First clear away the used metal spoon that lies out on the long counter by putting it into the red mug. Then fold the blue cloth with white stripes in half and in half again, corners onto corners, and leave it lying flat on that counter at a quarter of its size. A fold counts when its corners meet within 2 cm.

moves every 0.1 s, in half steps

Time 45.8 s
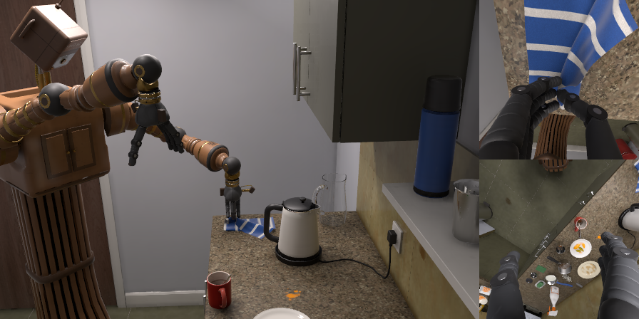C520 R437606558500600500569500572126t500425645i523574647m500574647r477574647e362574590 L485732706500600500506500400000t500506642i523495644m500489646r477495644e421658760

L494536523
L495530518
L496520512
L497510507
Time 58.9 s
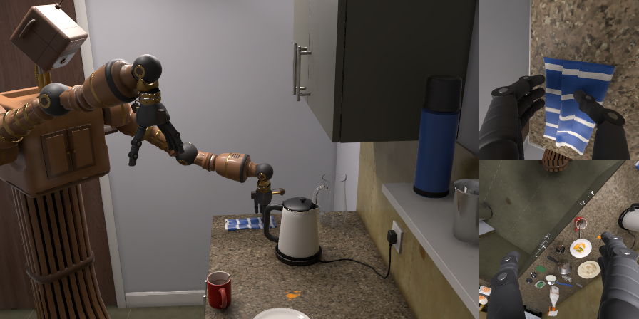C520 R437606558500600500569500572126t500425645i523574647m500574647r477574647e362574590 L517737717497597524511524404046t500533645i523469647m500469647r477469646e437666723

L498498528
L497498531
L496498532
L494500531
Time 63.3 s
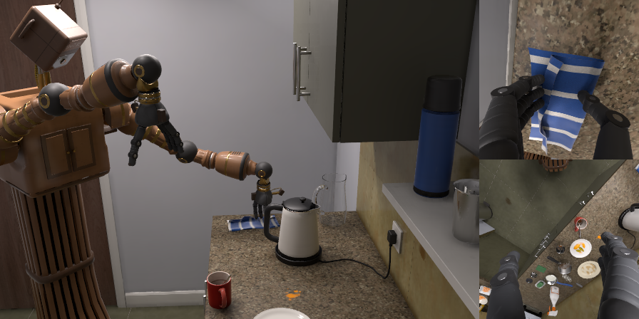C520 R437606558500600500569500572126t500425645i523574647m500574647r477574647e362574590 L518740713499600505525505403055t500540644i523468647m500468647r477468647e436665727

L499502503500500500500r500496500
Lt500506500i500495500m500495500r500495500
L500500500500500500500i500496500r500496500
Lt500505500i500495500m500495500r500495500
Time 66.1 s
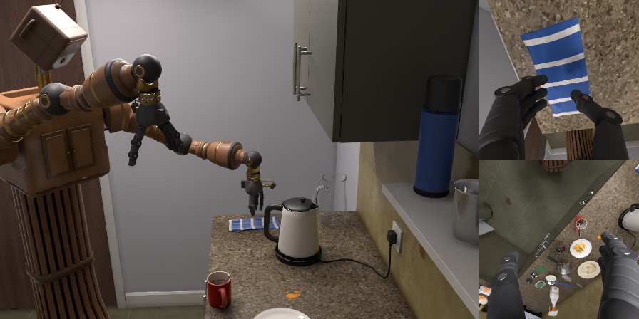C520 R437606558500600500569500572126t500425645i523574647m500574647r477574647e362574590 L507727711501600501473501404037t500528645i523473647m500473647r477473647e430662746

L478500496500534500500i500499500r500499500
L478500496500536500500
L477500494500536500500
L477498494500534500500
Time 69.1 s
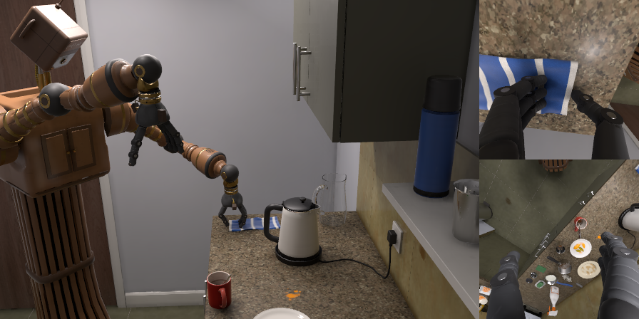C520 R438606558500600500569500572126t500425645i523574647m500574647r477574647e362573590 L485741706504600500400504493038t500529644i523472647m500472647r477472647e418664758

L498504501500500500500
Lt500499500i500501500m500501500r500501500
L501504502t500496500i500503500m500503500r500503500
Lt500492498i500505499m500505499r500505499
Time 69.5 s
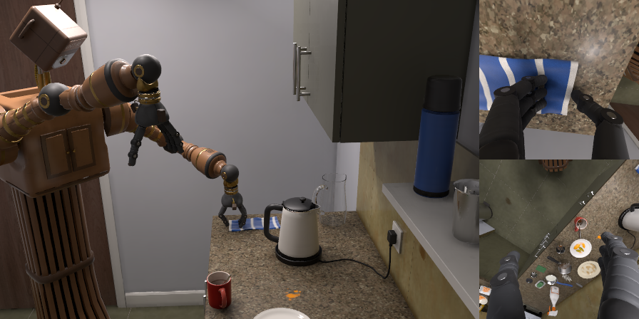C520 R437606558500600500569500572126t500425645i523574647m500574647r477574647e362574590 L485741706504600500400504493037t500529644i523473647m500473647r477473647e418664758

Lt500489498i500506499m500506499r500506499
Lt500490498i500505499m500505499r500505499
Li500504500
Lt500498500m500502500r500503500
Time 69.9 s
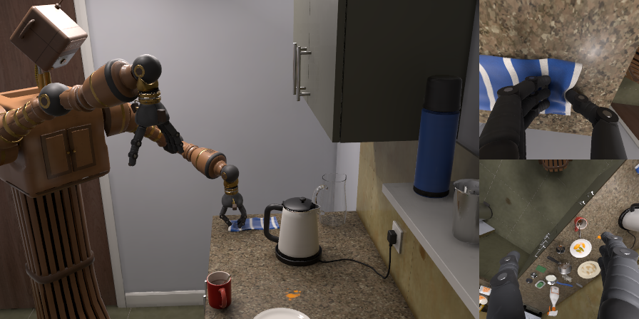C520 R437606558500600500569500572126t500425645i523574647m500574647r477574647e362574590 L486741706504600500400504493022t500519643i523479646m500479645r477478645e418664758

Lt500501501
hold
L498502501
Lt500498500i500502500m500502500r500502500
L501502502t500494499i500504500m500504500r500504500
Lt500494498i500504499
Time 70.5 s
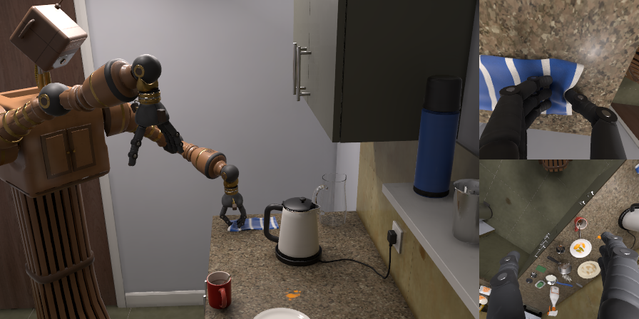C520 R437606558500600500569500572126t500425645i523574647m500574647r477574647e362574590 L486741706504600500400504493018t500517643i523481646m500481645r477482646e418664758

Lt500494498i500504499m500504499r500504499
Lt500495499i500504500m500504500r500504500
Li500503500m500503500r500503500
Lt500497500i500503500m500503500
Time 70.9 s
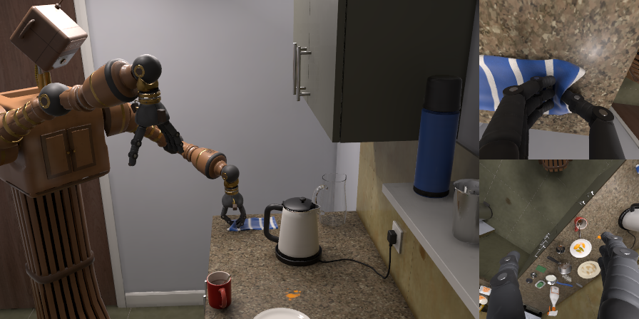C520 R437606558500600500569500572126t500425645i523574647m500574647r477574647e362573590 L486741706504600500400504493008t500512642i523486645m500486645r477486645e418664758

L501502502t500497500i500503500m500503500r500503500
Li500503500m500503500
Lt500497500m500503500r500503500
Li500503500m500503500
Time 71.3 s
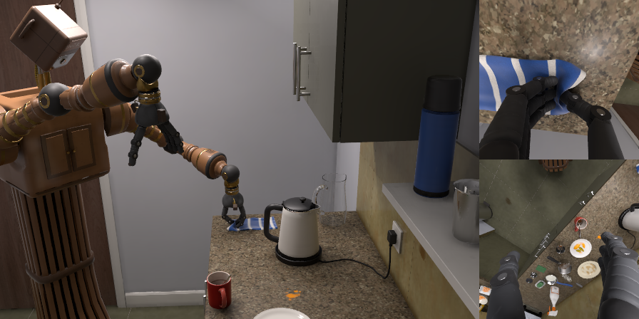C520 R437606558500600500569500572126t500425645i523574647m500574647r477574647e362573590 L486741706504600500400504493001t500509642i523489645m500489645r477489645e418665757

Lt500497500r500502500
Lt500497499i500503500m500503500r500502500
Lt500497499r500503500
Lt500496499i500502500m500504500
Lm500504499
Li500502500r500502500
L501500502m500505499
L506490501t500495498
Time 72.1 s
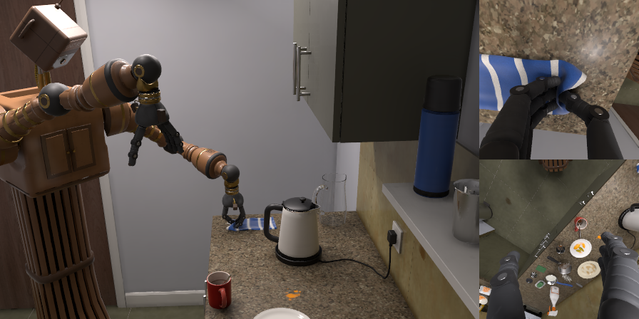C520 R437606558500600500569500572126t500425645i523574647m500574647r477574647e362574590 L486741706504600500400504493000t500508642i523493645m500490646r477493645e418665757

L511478502i500502500r500502500
L521462502499500503500
L528452502t500495498m500506498
L534452503499500503500
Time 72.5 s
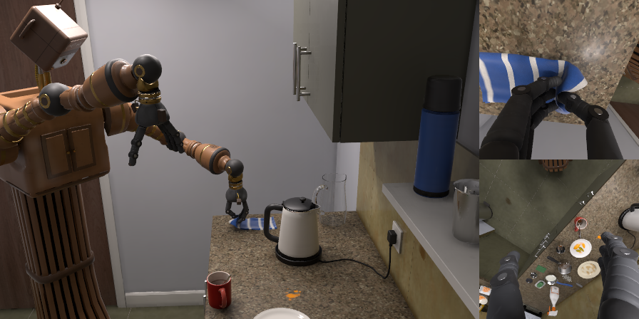C520 R437606558500600500569500572126t500425645i523574647m500574647r477574647e362574590 L491734707503600500400503493000t500507642i523495645m500489646r477495645e422661757

L541458503499498503500i500501499
L547462504499498503500t500495498m500507498r500501499
L548466503
L538474503501500502500
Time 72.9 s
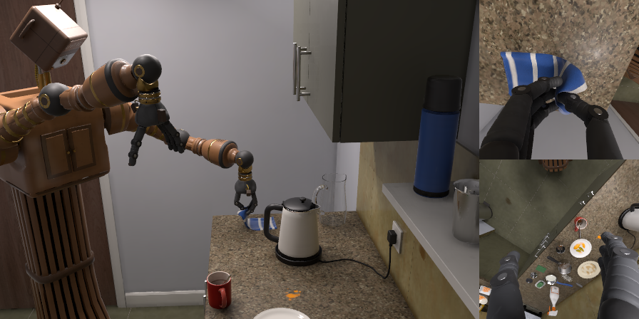C520 R437606558500600500569500572126t500425645i523574647m500574647r477574647e362573590 L499726707501600500400501493000t500507642i523496644m500489647r477495645e427660752

L527484501
L513492501
L503496501500500500500
hold
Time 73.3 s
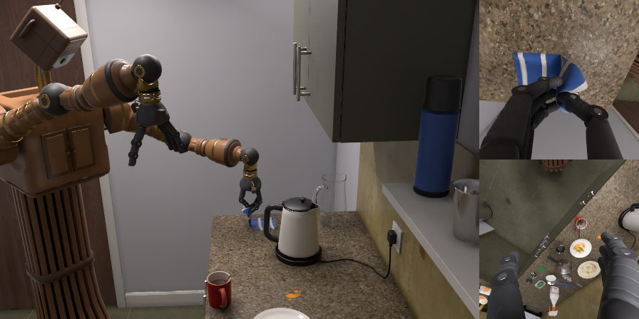C520 R437606558500600500569500572126t500425645i523574647m500574647r477574647e362574590 L504723707500600500400500492000t500507642i523496644m500489647r477496644e429660749

hold
hold
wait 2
L508504502
L519512504
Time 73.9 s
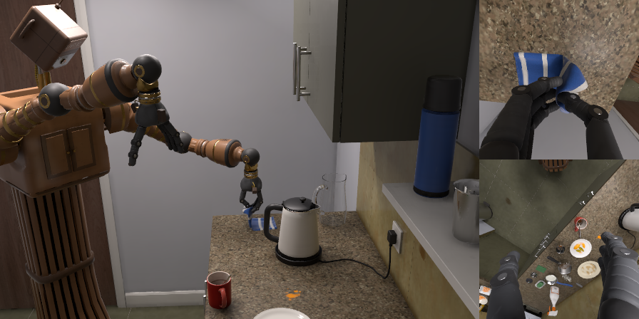C520 R437606558500600500569500572126t500425645i523574647m500574647r477574647e362574590 L506724708500600500400500492000t500507642i523496644m500489647r477496644e429661748

L528522502
L536528502
L536532502
L533532502
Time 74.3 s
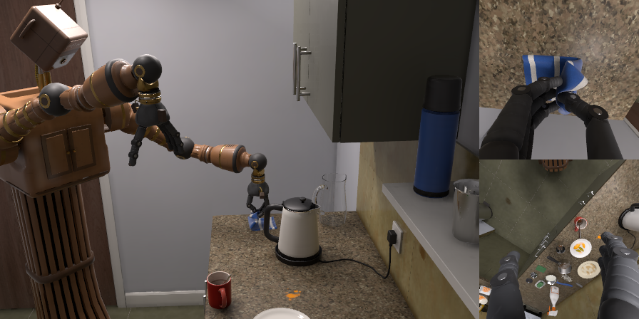C520 R438606558500600500569500572126t500425645i523574647m500574647r477574647e362573590 L513731708499600500400499492000t500507642i523496644m500489647r477496644e432664738

L529534504
L526534502
L518528502
L514520503
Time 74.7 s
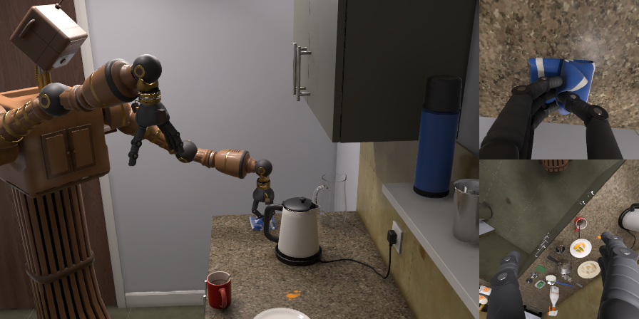C520 R438606558500600500569500572126t500425645i523574647m500574647r477574647e362573590 L518737709499600500400499492000t500507642i523496644m500489647r477496644e436665728

L507510500
hold
hold
hold
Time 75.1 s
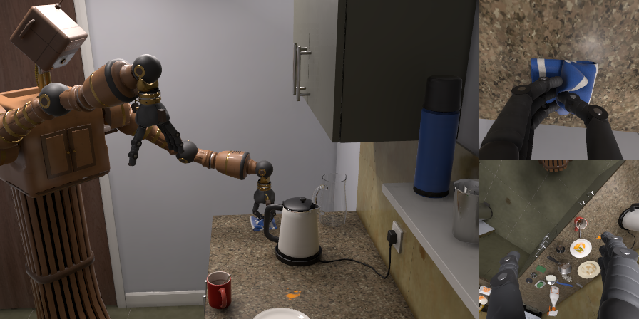C520 R437606558500600500569500572126t500425645i523574647m500574647r477574647e362574590 L519738708500600500400500492000t500507642i523496644m500489647r477496644e437665726

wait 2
Lt500501499i500495501m500502498r500495501
Lt500511501i500487502m500493499r500487502
Lt500518502i500482502m500487500r500482502
Lt500517503i500485502r500485502
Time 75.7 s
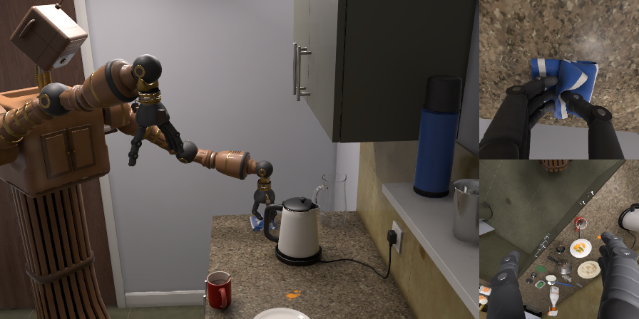C520 R437606558500600500569500572126t500425645i523574647m500574647r477574647e362574590 L519738708500600500400500492012t500514643i523485646m500484646r477485646e437665727

Li500491501r500491501
hold
Lt500502500
hold
hold
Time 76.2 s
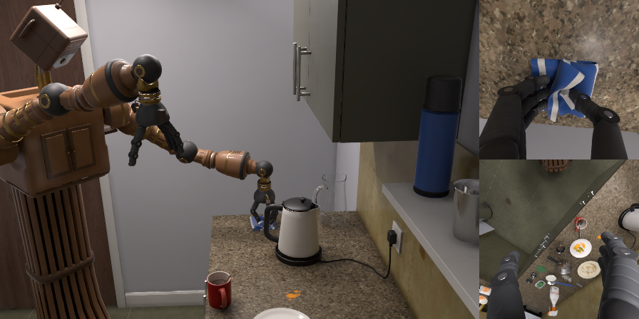C520 R437606558500600500569500572126t500425645i523574647m500574647r477574647e362574590 L519738708500600500400500492031t500525645i523476647m500477647r477476647e436665727

L498496501
L498478501
L498458501i500501500r500501500
L495448503t500496499i500502499m500502499r500502499
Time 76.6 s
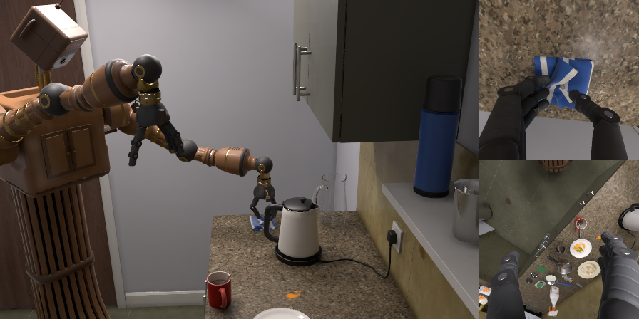C520 R438606558500600500569500572126t500425645i523574647m500574647r477574647e362574590 L519732709500600500400500492031t500525645i523477647m500477647r477477647e436664729

L492448506t500498500i500502500m500502500r500502500
L493466505t500496499i500502500m500502500r500502500
Lt500493498i500504499m500504499r500504499
Lt500498500i500501500m500501500r500501500
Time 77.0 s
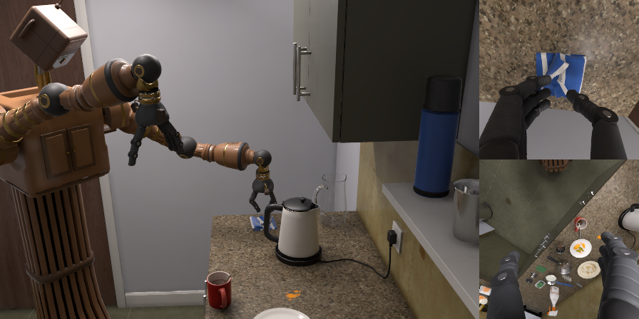C520 R437606558500600500569500572126t500425645i523574647m500574647r477574647e362574590 L518726710500600500400500492024t500521644i523479646m500479646r477479646e436662734

Lt500502501
hold
hold
L493506500501500494500t500496500i500504500m500503500r500504500
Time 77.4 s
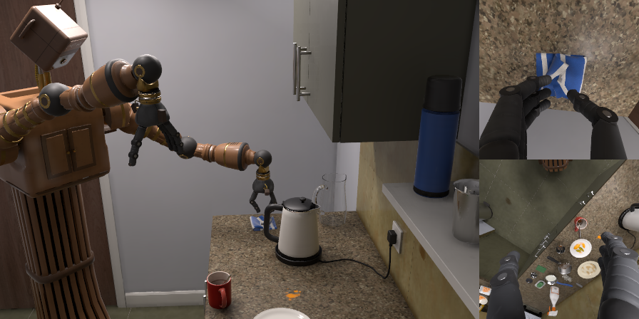C520 R437606558500600500569500572126t500425645i523574647m500574647r477574647e362573590 L518727709501600500400501492025t500522645i523479646m500479646r477479646e436662734

L488514501502498489500i500505500m500504500
L481522501501498484500t500495500m500504500r500505500
L478526500501500480500t500499500i500501500m500501500r500501500
L480528499501500480500t500497499i500501500m500501500r500502500
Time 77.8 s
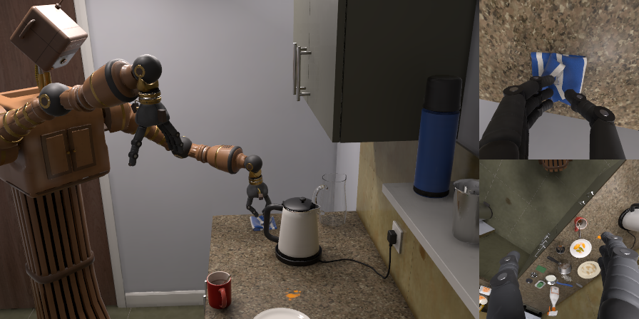C520 R437606558500600500569500572126t500425645i523574647m500574647r477574647e362574590 L514732709513599502401514492017t500518645i523484646m500483646r477484646e429665743

L484528499500500486500t500498500i500502500m500503500r500502500
L492528498500500493500t500497500m500501500
L497528499t500494498i500503499m500503499r500503499
L499522498t500499500i500501500m500501500r500501500
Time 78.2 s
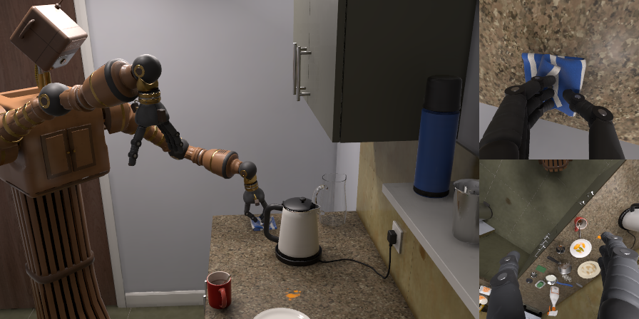C520 R437606558500600500569500572126t500425645i523574647m500574647r477574647e362573590 L513738709518598502402518492011t500514644i523486646m500485646r477486646e426667745

L500514500t500498500i500501500m500502500r500501500
L503506501499500503500t500501500m500500501
L504500502499500506500t500504500i500497500m500497500r500497500
L506500501499500506500t500507501i500495500m500495500r500494500
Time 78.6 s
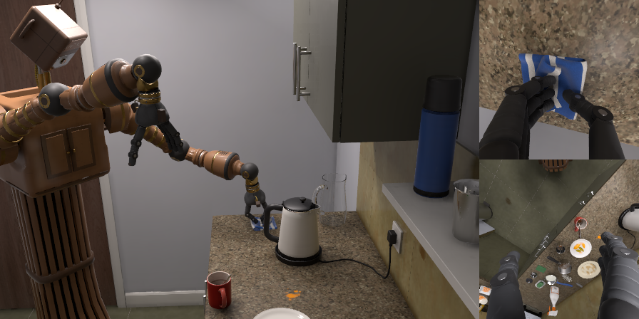C520 R437606558500600500569500572126t500425645i523574647m500574647r477574647e362573590 L513739709516599501402516491013t500516644i523485646m500485646r477485646e426668743

L507500500501500504500r500495500
L506500501501500504500t500507500i500494500m500494500r500494500
L506498501501500504500t500507500
L506498501499500503500t500509500i500494500m500494500r500495500
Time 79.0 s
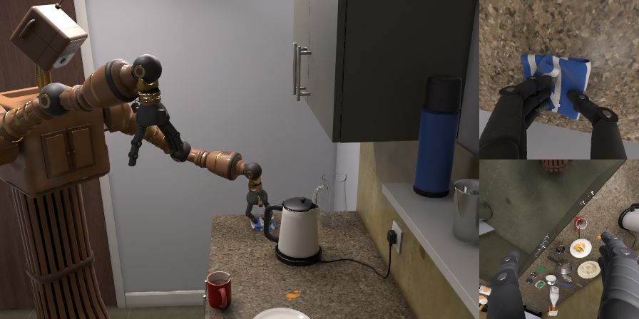C520 R437606558500600500569500572126t500425645i523574647m500574647r477574647e362574590 L515739709512599501401512492025t500522644i523479646m500479646r477479646e428668739

L506500501499500503500t500509501m500494501
L506500501499500503500t500510501i500495501m500492501r500495501
L506500501499500503500t500509500i500495500m500491500r500495500
L504500499499500503500t500509500i500495500r500495500
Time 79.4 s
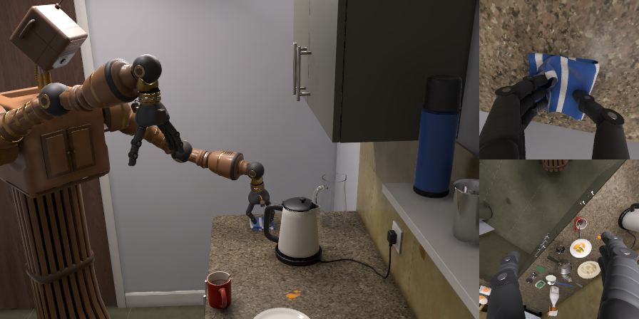C520 R437606558500600500569500572126t500425645i523574647m500574647r477574647e362574590 L516739709510599501401510492041t500531645i523474647m500472647r477474647e430668737

L504500499t500509500i500495500r500495500
L506500501t500508500i500496500r500495500
L506500501499500503500t500508500i500495500m500497500r500494500
L506500501i500496500
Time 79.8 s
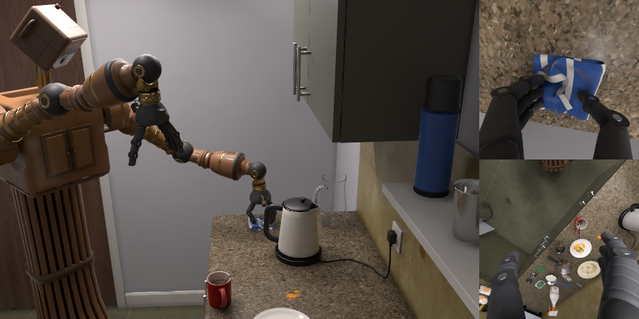C520 R437606558500600500569500572126t500425645i523574647m500574647r477574647e362574590 L517739709508600500401508491055t500540645i523468647m500467646r477467647e431667734

L506498501t500506500i500495500m500496500r500495500
L506500501i500496500
L506500501501500502500t500505500i500495500m500495500r500495500
L506498501i500496500
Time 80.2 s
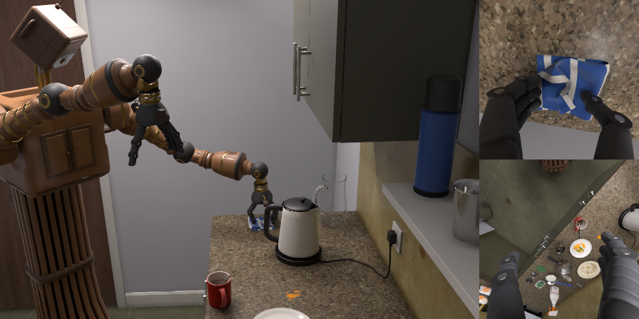C520 R437606558500600500569500572126t500425645i523574647m500574647r477574647e362574590 L519739710507600501401507491064t500545645i523463647m500463646r477462647e433667732

L506498501t500505500i500495500m500494500r500495500
L506500501t500501500i500496500
L506500501498500501500i500495500m500495500r500495500
L504498499i500496500
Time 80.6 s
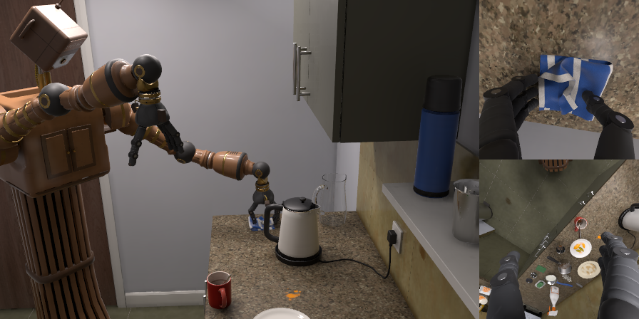C520 R437606558500600500569500572126t500425645i523574647m500574647r477574647e362574590 L520739710506600500401506491072t500547645i523458647m500457646r477458647e434666730

L504498499t500502500i500495500m500495500r500495500
L506500501i500496500r500496500
L506500501501500502500t500503500i500496500m500496500r500496500
L506498501t500503500i500496500m500496500r500496500
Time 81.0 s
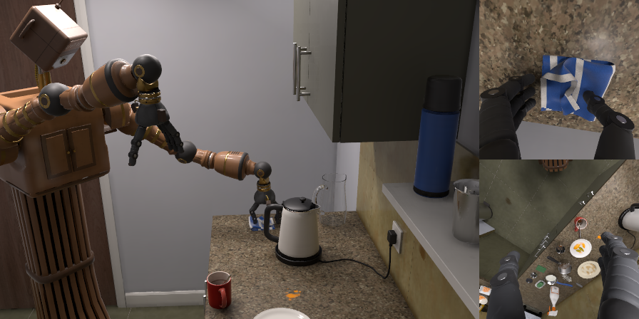C520 R437606558500600500569500572126t500425645i523574647m500574647r477574647e362574590 L521740710506600501401506491078t500549645i523453647m500453646r477453647e435665728

L506496501
L503478501
L501460502
L514446503499496506500
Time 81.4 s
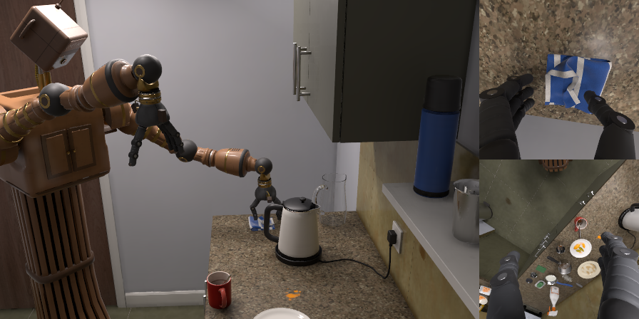C520 R437606558500600500569500572126t500425645i523574647m500574647r477574647e362574590 L522734710505600501401505491082t500551645i523451647m500451646r477451647e436664729

L524444503498494511500
L519464499498496508500
L506488498
hold
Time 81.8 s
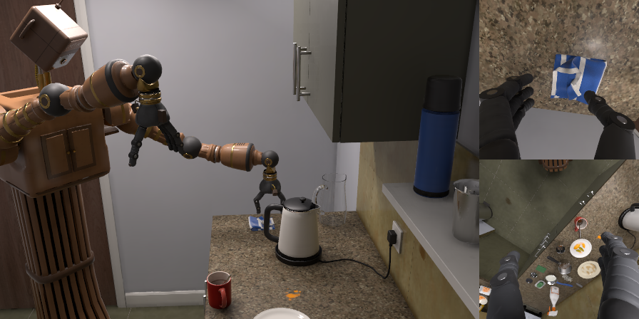C520 R438606558500600500569500572126t500425645i523574647m500574647r477574647e362574590 L525727710500600500401500488082t500551645i523451647m500450646r477451647e441659725

hold
hold
hold
L497502499t500490500i500508500m500509500r500508500
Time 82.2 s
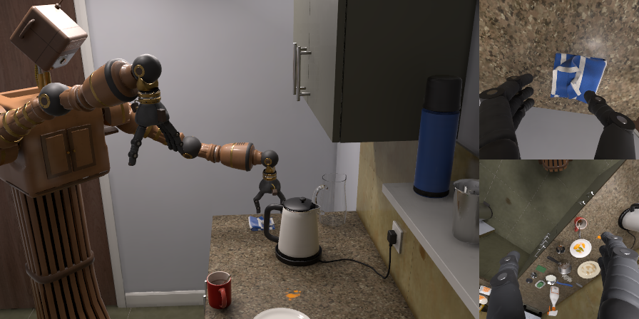C520 R437606558500600500569500572126t500425645i523574647m500574647r477574647e362574590 L525727710500600500401500488082t500550645i523451647m500451646r477451647e441659725

L492504498t500486500i500512500m500513500r500512500
L487504502501498497500t500488500i500512500m500512500r500512500
L483506504501498494500i500512500m500512500r500512500
L482506503501498494500t500489500i500512500m500512500r500512500
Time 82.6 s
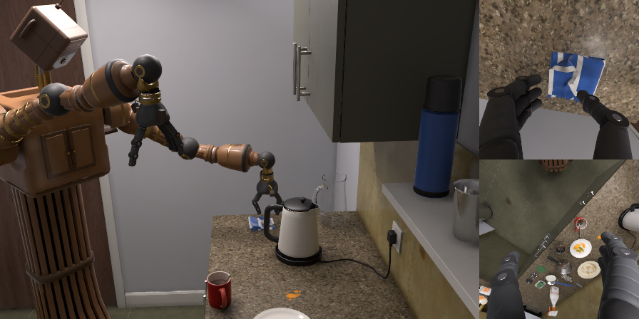C520 R437606558500600500569500572126t500425645i523574647m500574647r477574647e362574590 L522729711503600501401503487054t500538645i523466647m500466646r477466647e438661729

L481506501501498497500t500489500i500512500m500512500r500512500
L481506501501498497500t500488500i500512500m500512500r500512500
L481508501501498497500t500488500i500512500m500512500r500512500
L482508503499498496500t500488500i500511500m500511500r500511500
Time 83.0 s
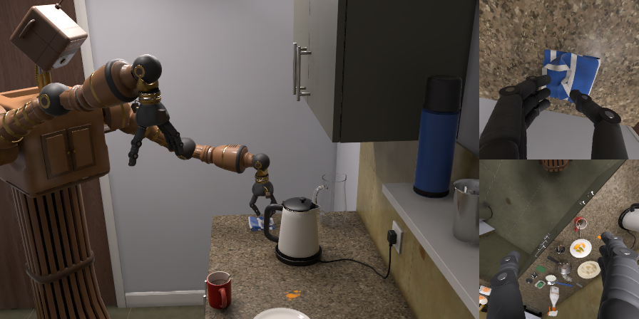C520 R437606558500600500569500572126t500425645i523574647m500574647r477574647e362574590 L519730711505600501401505486030t500526645i523478647m500478647r477478647e434664735

L482506503499498496500t500490500i500506500m500505500r500506500
L481506501501498497500t500495500i500504500m500504500r500504500
L481506501501498497500t500499500m500501500
L483506500499498496500t500496498i500504499m500503499r500504499
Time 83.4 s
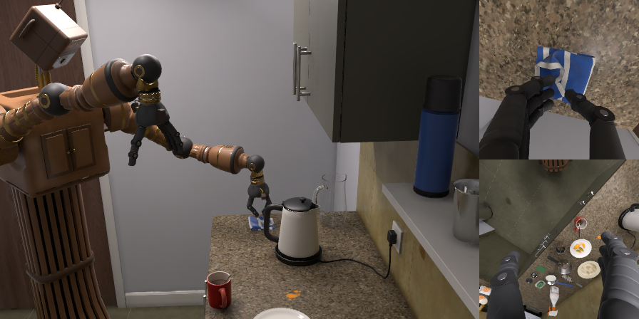C520 R437606558500600500569500572126t500425645i523574647m500574647r477574647e362574590 L515732711508600502402508484015t500518645i523485647m500485647r477485647e431665741

L484508501499498496500t500498500i500501500m500501500r500501500
L482512503501498497500t500495498i500502499m500502499r500502499
L484516501501498497500t500493498i500503499m500503499r500503499
L488520501501498497500t500500501i500499500m500500501r500499500
